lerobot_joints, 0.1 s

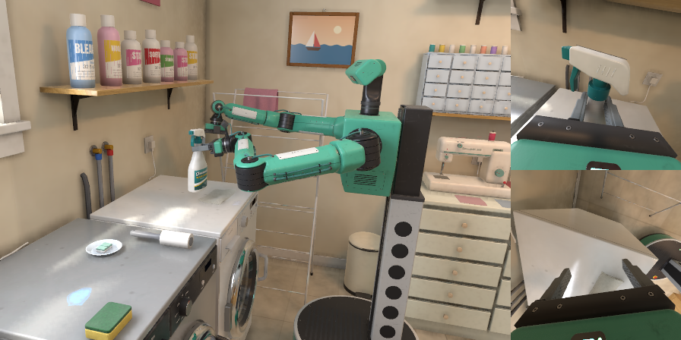R joints 87 25 -71 52 -95 96 88, 791 -231 178, 3 17 -99, -88 -46 -11, 99. L joints 79 30 -82 105 2 -81 82, 752 106 248, 98 11 -17, 11 -99 -2, 31. Torso joints 617. Camera 148 1584 603, 22 -94 -27, -97 -24 4
{"right_j1.pos": 87.1, "right_j2.pos": 24.8, "right_j3.pos": -71.1, "right_j4.pos": 51.6, "right_j5.pos": -95.5, "right_j6.pos": 96.0, "right_j7.pos": 88.0, "right_grip.pos": 90, "left_j1.pos": 78.6, "left_j2.pos": 29.9, "left_j3.pos": -81.9, "left_j4.pos": 104.8, "left_j5.pos": 1.6, "left_j6.pos": -81.1, "left_j7.pos": 82.3, "left_grip.pos": 28, "t1.pos": 617.5}

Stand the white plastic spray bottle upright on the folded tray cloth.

{"right_j1.pos": 87.0, "right_j2.pos": 24.9, "right_j3.pos": -71.1, "right_j4.pos": 51.9, "right_j5.pos": -95.5, "right_j6.pos": 96.0, "right_j7.pos": 88.1, "right_grip.pos": 90, "left_j1.pos": 78.1, "left_j2.pos": 24.4, "left_j3.pos": -82.2, "left_j4.pos": 106.1, "left_j5.pos": 0.5, "left_j6.pos": -86.8, "left_j7.pos": 82.4, "left_grip.pos": 0, "t1.pos": 618.1}
